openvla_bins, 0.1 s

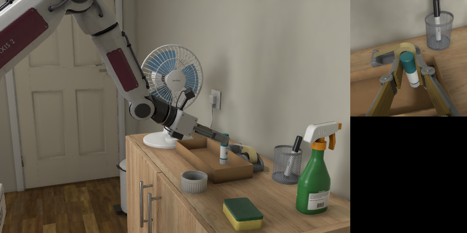R 140 66 1010, 85 36 39, 34 21 -92, 24. Camera 409, 1 -97 -22

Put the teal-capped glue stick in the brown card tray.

128 133 129 128 128 128 0
